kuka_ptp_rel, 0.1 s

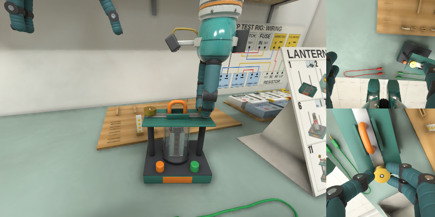R joints 116 63 -111 115 107 -63 96, 403 -172 974, 0 0 -100, 86 -51 0, 16, tips 0 -17 145, 12 16 146, -12 16 146. L joints 107 38 -69 73 -78 102 -30, 504 54 1122, 0 0 -100, 0 -100 0, 126, tips 0 75 145, 12 -74 147, -12 -74 147. Torso joints 486. Base. Head -16 24. Camera 197 -26 1078, 88 -25 -41, -27 -96 0

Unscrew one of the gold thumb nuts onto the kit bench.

R: PTP_REL {A1 -1.24, A2 0.55, A3 1.79, A4 0.47, A5 -1.14, A6 -0.84, A7 -12.20}
R: GRIP(0.4)
R: SET_thumb({thumb_x 0.0, thumb_y 2.0, thumb_z -0.9})
R: SET_index({index_x 0.0, index_y -1.8, index_z -0.4})
R: SET_middle({middle_x 0.0, middle_y -1.2, middle_z 0.0})
L: PTP_REL {A1 0.01, A2 0.00, A3 0.00, A4 0.04, A5 0.00, A6 0.00, A7 0.05}
